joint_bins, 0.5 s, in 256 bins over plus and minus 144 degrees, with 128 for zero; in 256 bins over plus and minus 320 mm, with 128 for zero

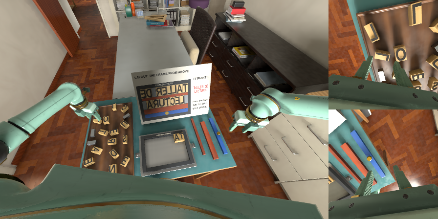R joints 94 55 -123 108 -120 69 -143, 404 -299 130, 0 0 -100, 0 -100 0, 50. L joints 21 54 -28 86 86 -98 37, 409 448 66, 0 -1 -100, -10 -100 1, 52. Torso joints 409. Base. Camera 114 10 654, 56 8 -83, 13 -99 0

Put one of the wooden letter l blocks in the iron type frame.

128 128 128 128 128 128 128 115 128 128 128 127 128 128 128 121 128 128 128 128
